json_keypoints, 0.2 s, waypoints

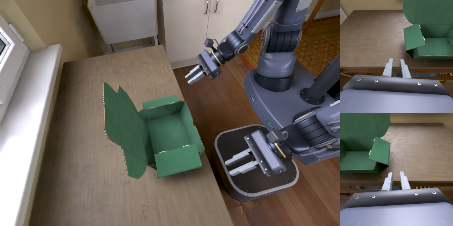R 444 -182 105, 80 0 -60, 6 -100 7, 20. L 438 206 105, 80 1 -59, -4 -100 -8, 19. Base. Camera 628 332 612, -10 -58 -81, -97 24 -5
{"right": {"points": [347.4, -182.9, 176.8, 442.5, -162.4, 103.8, 444.8, -202.3, 106.7]}, "left": {"points": [341.1, 204.4, 176.4, 436.7, 186.1, 103.5, 438.5, 225.2, 106.5]}, "base": [0.0, 0.0, 0.000]}

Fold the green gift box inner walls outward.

{"right": {"points": [342.8, -172.2, 166.3, 445.9, -159.5, 102.5, 446.8, -201.8, 110.0]}, "left": {"points": [338.0, 191.2, 166.5, 441.5, 182.4, 103.3, 441.6, 221.1, 110.4]}, "base": [-1.0, 0.0, 0.000]}
